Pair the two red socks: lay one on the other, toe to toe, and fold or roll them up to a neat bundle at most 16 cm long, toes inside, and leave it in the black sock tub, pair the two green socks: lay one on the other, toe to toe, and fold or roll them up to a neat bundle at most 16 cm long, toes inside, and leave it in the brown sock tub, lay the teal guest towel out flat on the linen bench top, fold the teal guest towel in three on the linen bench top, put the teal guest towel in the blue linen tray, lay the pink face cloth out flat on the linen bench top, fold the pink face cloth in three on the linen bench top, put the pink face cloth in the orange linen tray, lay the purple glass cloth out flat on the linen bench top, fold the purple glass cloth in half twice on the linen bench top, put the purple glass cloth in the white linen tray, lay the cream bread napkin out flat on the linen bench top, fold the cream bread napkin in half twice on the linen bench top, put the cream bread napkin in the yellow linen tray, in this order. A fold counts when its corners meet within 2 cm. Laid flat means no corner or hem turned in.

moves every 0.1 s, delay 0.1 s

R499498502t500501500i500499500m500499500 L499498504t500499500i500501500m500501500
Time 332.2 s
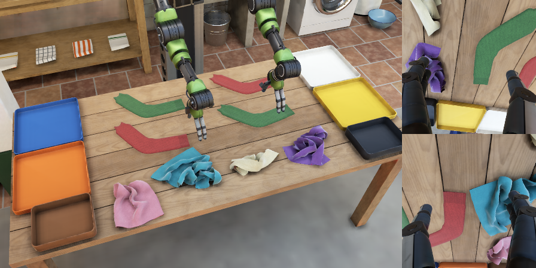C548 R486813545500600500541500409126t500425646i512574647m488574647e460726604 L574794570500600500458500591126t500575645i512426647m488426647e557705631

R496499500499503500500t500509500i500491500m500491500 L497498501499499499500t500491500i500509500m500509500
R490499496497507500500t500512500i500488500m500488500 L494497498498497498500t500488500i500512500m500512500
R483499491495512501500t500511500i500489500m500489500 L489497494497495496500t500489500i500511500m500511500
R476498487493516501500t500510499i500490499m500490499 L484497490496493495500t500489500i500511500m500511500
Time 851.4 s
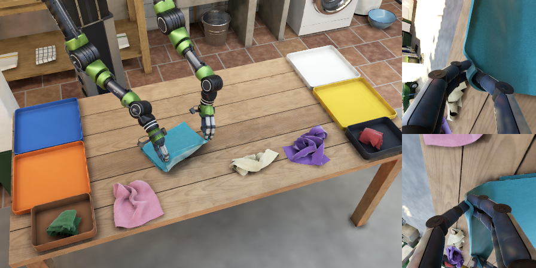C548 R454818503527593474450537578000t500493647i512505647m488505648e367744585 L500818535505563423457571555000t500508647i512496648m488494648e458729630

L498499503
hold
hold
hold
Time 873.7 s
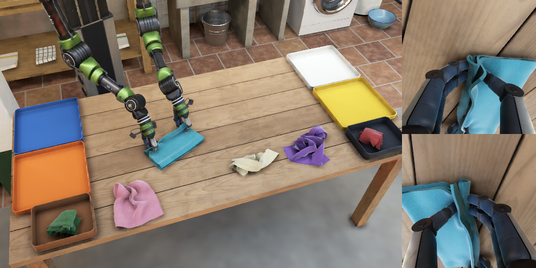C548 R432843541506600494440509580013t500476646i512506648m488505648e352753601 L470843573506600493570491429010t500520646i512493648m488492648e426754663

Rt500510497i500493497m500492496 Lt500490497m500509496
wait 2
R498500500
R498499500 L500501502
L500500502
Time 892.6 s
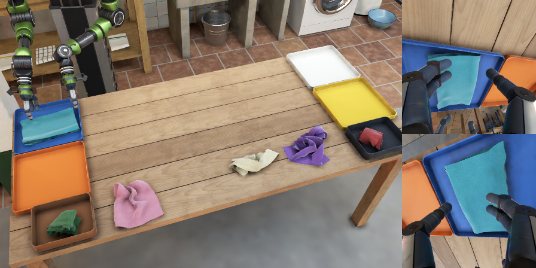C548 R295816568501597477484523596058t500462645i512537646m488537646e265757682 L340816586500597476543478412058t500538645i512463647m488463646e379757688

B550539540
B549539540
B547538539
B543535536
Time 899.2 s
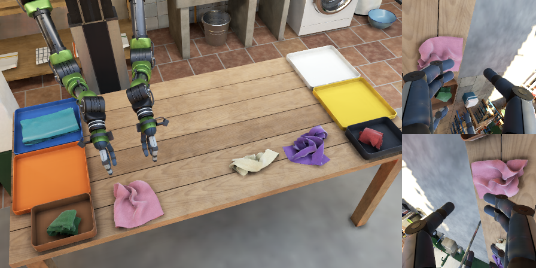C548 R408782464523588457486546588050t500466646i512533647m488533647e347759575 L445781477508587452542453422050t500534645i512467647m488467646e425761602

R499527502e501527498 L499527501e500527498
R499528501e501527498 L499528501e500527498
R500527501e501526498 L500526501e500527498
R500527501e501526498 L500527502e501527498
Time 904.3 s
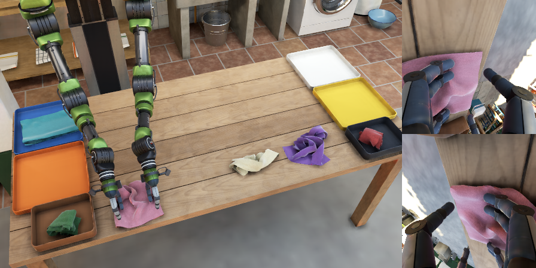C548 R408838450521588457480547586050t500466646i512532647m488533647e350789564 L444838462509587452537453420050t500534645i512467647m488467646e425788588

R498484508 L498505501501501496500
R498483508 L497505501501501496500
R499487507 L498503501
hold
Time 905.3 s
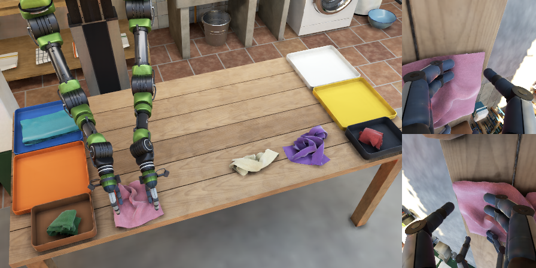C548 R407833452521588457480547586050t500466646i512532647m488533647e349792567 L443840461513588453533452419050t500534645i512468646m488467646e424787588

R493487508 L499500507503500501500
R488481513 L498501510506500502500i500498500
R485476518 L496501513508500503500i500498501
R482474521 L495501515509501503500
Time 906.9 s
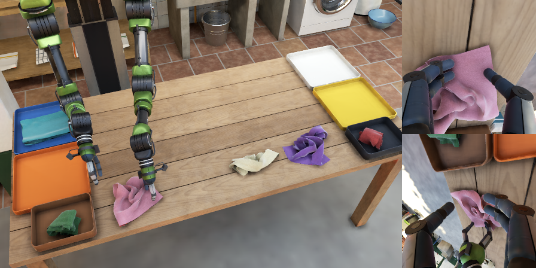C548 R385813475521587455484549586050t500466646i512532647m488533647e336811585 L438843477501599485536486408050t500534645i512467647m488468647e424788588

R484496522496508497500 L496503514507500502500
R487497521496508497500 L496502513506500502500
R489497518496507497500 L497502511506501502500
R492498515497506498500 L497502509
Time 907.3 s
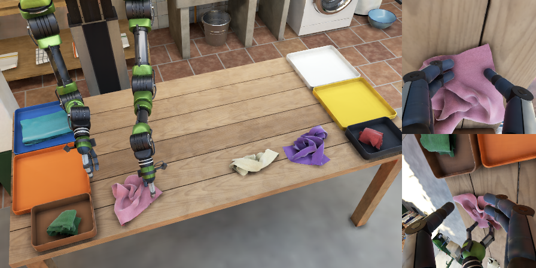C548 R380811482520584449493553584050t500466646i512532647m488533647e333816592 L437843481499600493536494407050t500534645i512467647m488467647e424788588

R494498511498504498500 L498501507504500501500
R496499507499503499500 L499501505
hold
hold
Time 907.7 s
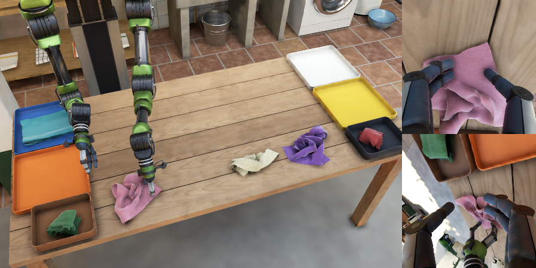C548 R378811486519582446499556583050t500466646i512532647m488533647e331818597 L436844483497600498535499407050t500534645i512466647m488467647e424787588

hold
Li500498500
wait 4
R501499500
hold
Li500499500
hold
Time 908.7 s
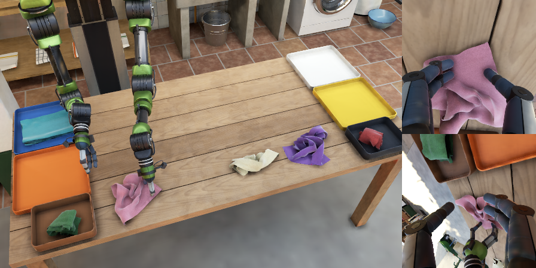C548 R378811486519582446499555583050t500466646i512532647m488533647e331818597 L436844483497600498536499407050t500534645i512466647m488467647e424787588

hold
L500498501500498499500i500499501
L500496502500495498500
L500494502500491497500
L501493503500487496500
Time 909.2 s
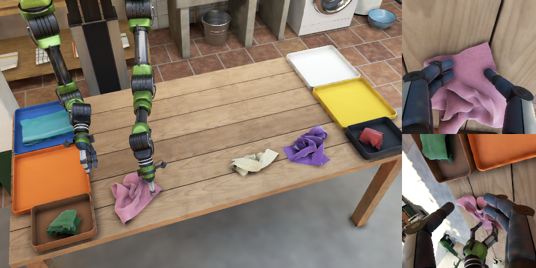C548 R378811486519582446499555583050t500466646i512532647m488533647e331818597 L436844484498600498538499408051t500534645i512466647m488467647e424787587

L501494503500483497500i500501500m500501500
L502496504500481498500m500501500
L503498504500480499500
L504500504500481500500
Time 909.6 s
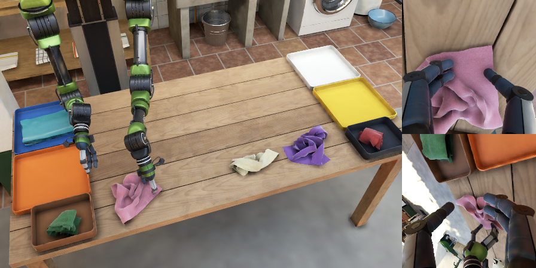C548 R378811486519582446499555583050t500466646i512532647m488533647e331818597 L436842484501600499554498416051t500534645i512466647m488467647e422787587

L503503504500484500500
L501504503500488500500
L500505503500492500500
L500504502500495500500
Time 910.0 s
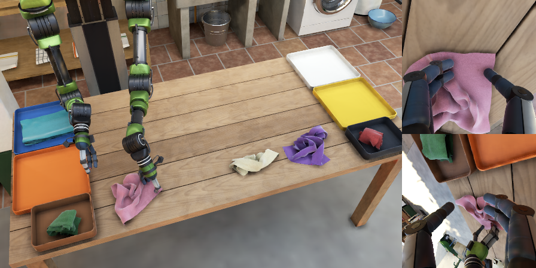C548 R378811486519582446499555583050t500466646i512532647m488533647e331818597 L437843485501600499568498427050t500534645i512466647m488467647e421785586

hold
hold
hold
Li500500499
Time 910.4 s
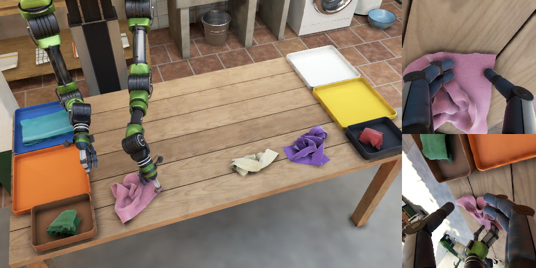C548 R378811486519582446499556583050t500466646i512532647m488533647e331818597 L437844485501600499570499429050t500534645i512467647m488467647e421784585

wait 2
Lt500495500i500504500m500505500
hold
Lt500495500m500505500
Lt500495500i500504501m500505500
Lt500495500i500504501m500505500
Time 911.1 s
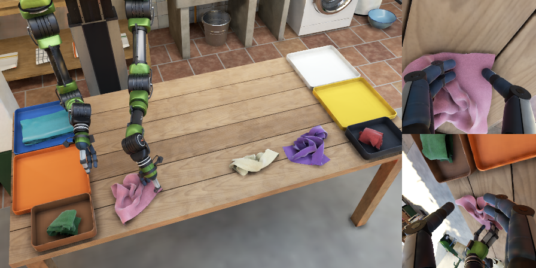C548 R378811486519582446499556583050t500466646i512532647m488533647e331818597 L437844485501600499570499429043t500530645i512470646m488470647e421784585

Lt500495500i500504500m500505500
Lt500495500i500505500m500505500
Lt500495500i500505500m500505500
Lt500495500i500505500m500505500
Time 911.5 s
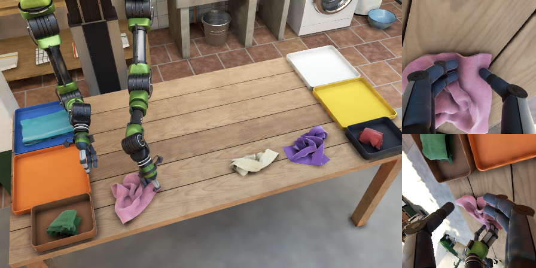C548 R378811486519582446499556583050t500466646i512532647m488533647e331818597 L437844485501600499570499429033t500524645i512473646m488475647e421784585

Lt500495500i500505500m500505500
Lt500495500i500505500m500505500
Lt500495500i500505500m500505500
Lt500495500i500505500m500505500
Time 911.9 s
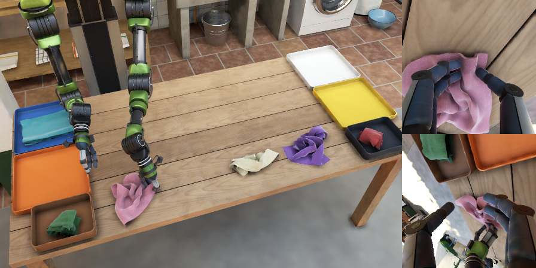C548 R378811486519582446499555583050t500466646i512532647m488533647e331818597 L437844485501600499570499429022t500519646i512479646m488480647e421784585

Lt500495500i500505500m500505500
Lt500494500i500505500m500505500
Lt500494500i500505500m500505500
Lt500494500i500505500m500506500
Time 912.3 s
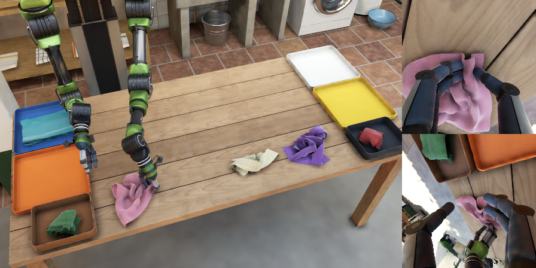C548 R378811486519582446499556583050t500466646i512532647m488533647e331818597 L437844485501600499570499429014t500514646i512483647m488484647e421784585

Lt500498499i500505500m500507499
Li500506500m500502499
Li500506500
Li500506500
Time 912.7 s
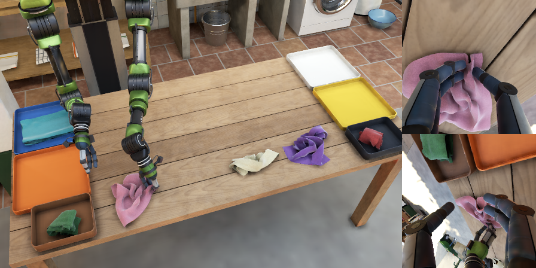C548 R378811486519582446499556583050t500466646i512532647m488533647e331818597 L437844485501600499570499429010t500513646i512488647m488485648e421784585

Li500506499
Li500507499
Li500507499
Lt500497499i500502499m500502499
Lt500493498i500504498m500505499
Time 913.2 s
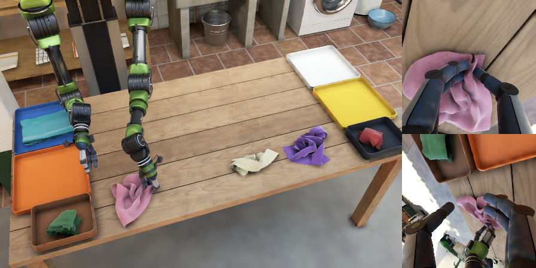C548 R378811486519582446499556583050t500466646i512532647m488533647e331818597 L437844485501600499570499429008t500514646i512493647m488485647e421784585

Lt500490496i500507497m500507498
L500501502i500507497
L500500502
L500499502
hold
L500497502
L500494502
L500489502
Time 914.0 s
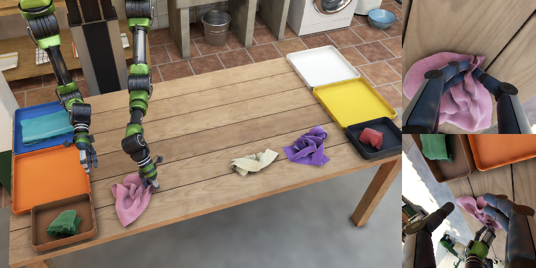C548 R378811486519582446499555583050t500466646i512532647m488533647e331818597 L437844485501600499570499429005t500512645i512493647m488486647e421784585

L501485502
L501482501
L500482501
L500485501
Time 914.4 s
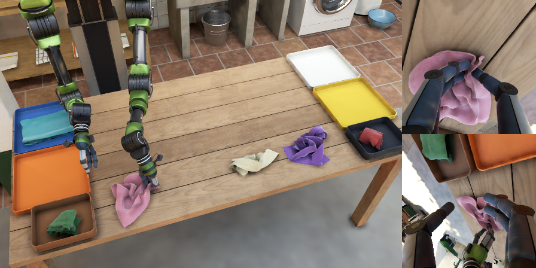C548 R378811486519582446499555583050t500466646i512532647m488533647e331818597 L437840486501600499570499429005t500512645i512493647m488486647e421785585

L500488501
L500492501
hold
hold
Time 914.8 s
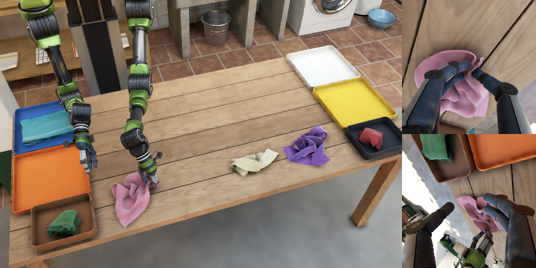C548 R378811486519582446499555583050t500466646i512532647m488533647e331818597 L437836485501600499570499429004t500512645i512493647m488487647e421784585

hold
R498502505499500496500 L500494508499501500500
R497506508499500492500 L500488514499502499500
R494510514499499487500 L499481523498504499500
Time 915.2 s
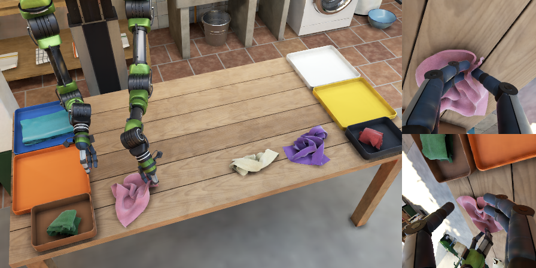C548 R378811486519582445500556583050t500466646i512532647m488533647e331818597 L437835486501600499570498429004t500512645i512493647m488487647e421785586

R493511519499499482500 L499475530497506499500
R491511523499499480500 L499473535497507500500
R490509525499499478500 L499472538497507500500
R490506527501500478500 L499473540497507499500
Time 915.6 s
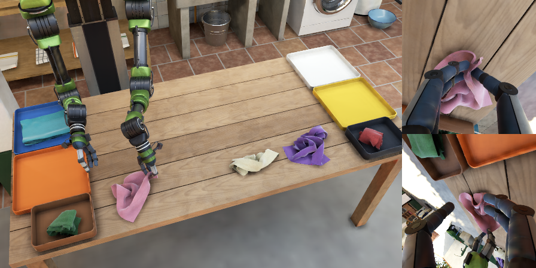C548 R376815491533577445509556583050t500466646i512532647m488533647e325822605 L437829494502600496566496425004t500512645i512493647m488487647e421795593

R489503528503501478500 L498475541496508498500
R489501529505501479500 L498477542496508498500
R489500530506501480500 L497479541496508498500
R489501531506501481500 L497482540497508498500
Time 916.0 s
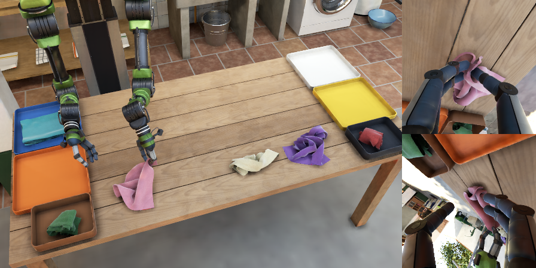C548 R373816499551568447522550584050t500466646i512532647m488533647e319824616 L436820506503600491560491420004t500512645i512493647m488487647e421804603

R490501530506501482500 L497485537497507498500
R491500526505501485500 L498488531497506499500
R493500520503501489500 L498491525498504499500
R496499513502500493500 L499494516
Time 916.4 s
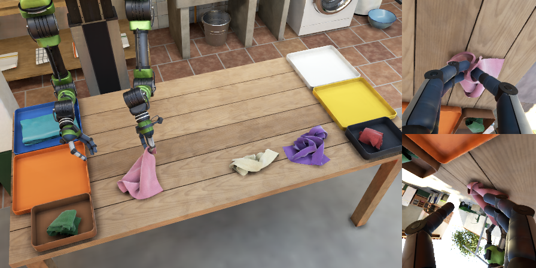C548 R370816509563560450532538587050t500466646i512532647m488533647e314826626 L435815518504599486553486416004t500512645i512493647m488487647e420810612

R498500507501500497500
L500498504
hold
hold
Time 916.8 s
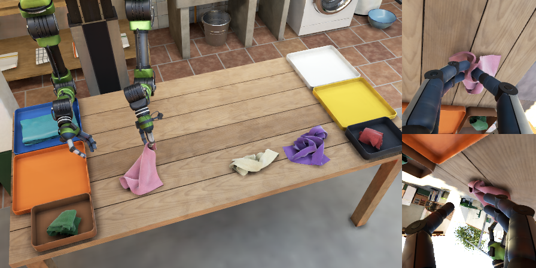C548 R369816512566557451534535587050t500466646i512532647m488533647e313826629 L435814521505599485551485415004t500512645i512493647m488487647e420812614

hold
hold
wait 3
R500500501 L500497501
Re500496501 L500495501e500496500
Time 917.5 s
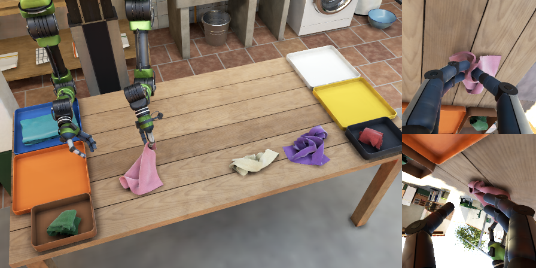C548 R369816512566557451534535587050t500466646i512532647m488533647e313826629 L435814521505599486551485415004t500512645i512493647m488487647e420812614

Re499493502 L500492501e500493500
Re499489503 L500490501e500489500
Re499487504 L500487501e500487500
Re499485505 L500485501e500485500
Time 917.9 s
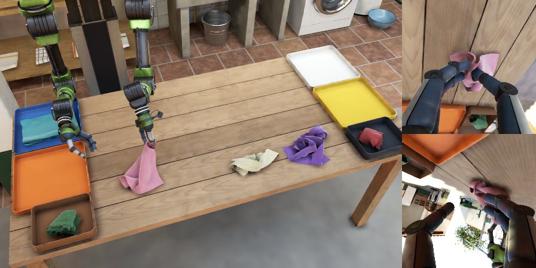C548 R369816512566557451534535587050t500466646i512532647m488533647e313824630 L435811521505599486551485415004t500512645i512493647m488487647e420810614

Re498482505 L500482501e500482500
R500500501e498480506 L500480501e500480500
Re498477506 L500477501e500478500
Re498476506 L500475501e500476500
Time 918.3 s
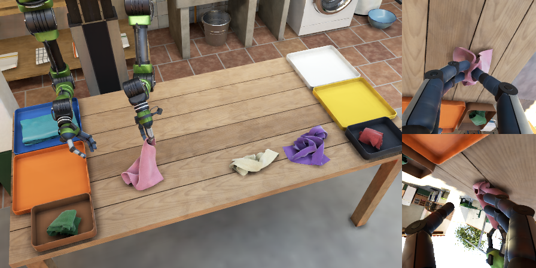C548 R369816512566557451534535587050t500466646i512532647m488533647e312818632 L435806521505599486551485415004t500511645i512493647m488487647e420805614

Re498474506 L500474501e500474500
Re498473505 L500472501e500473500
Re498472505 L500471501e500472500
Re499472504 L500470501e500471499
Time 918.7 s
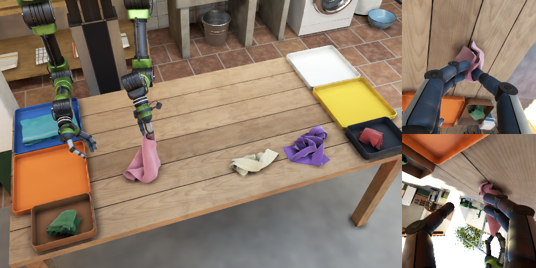C548 R369816512566557451534535587050t500466646i512532647m488533647e311810634 L435797521505599486551485415004t500511645i512493647m488488646e420797614

Re499472504 L500469501e500471499
Re499472503 L500469501e500471499
Re499472502 L500468501e500471498
Re500472501 L500468501e500471498
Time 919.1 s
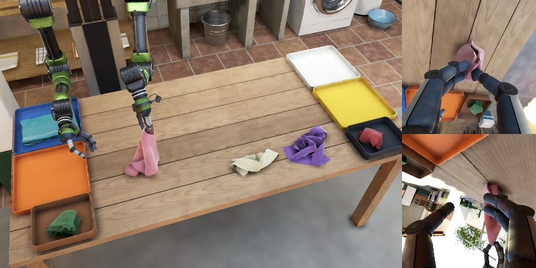C548 R369816512566557451534535587050t500466646i512532647m488533647e311801636 L435788521505599486551485415004t500511645i512493647m488488646e420788614

Re500472500 L500469501e500471498
Re500472500 L500470501e500471499
Re500472499 L500470501e500471500
R500499501e501472498 L500471501e500472500
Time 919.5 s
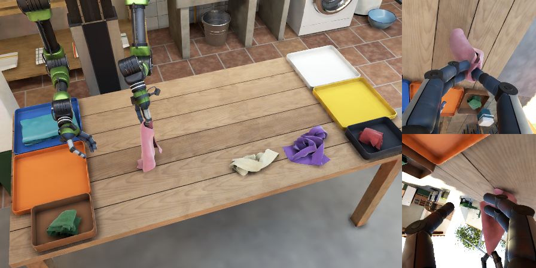C548 R369816512566557451534535587050t500466646i512532647m488533647e311792636 L435778521505599486551485415004t500511645i512493647m488488646e420778613

Re501472498 L500473501e500472501
Re501472497 L500475501e500473502
Re501472496 L500477502e500473503
Re501475496 L500479502e500476502
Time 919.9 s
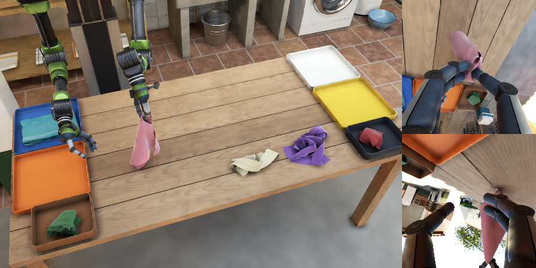C548 R369817512566557451534535587050t500466646i512532647m488533647e311783636 L435770521505599486551485415004t500511645i512493647m488488646e420769614

Re501479496 L500481502e500480501
R500498501e501483496 L500483501e500483500
L500486501
Re501490497 L500488501e500489499
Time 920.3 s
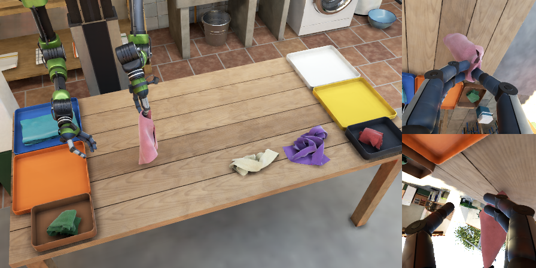C548 R369816512566557451534535587050t500466646i512532647m488533647e311776635 L435764521505599486551485415004t500511645i512493647m488488646e420763614

L500491501
L500493501
hold
hold
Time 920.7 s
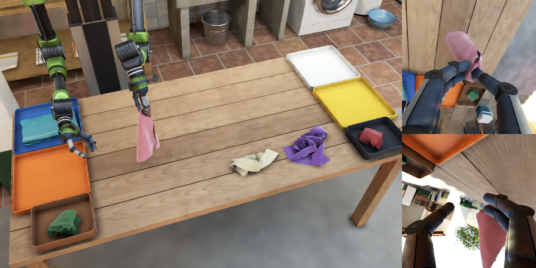C548 R369816512566557451534535587050t500466646i512532647m488533647e311773635 L435762521505599486551485415004t500511645i512493647m488488646e420760614

hold
hold
hold
hold
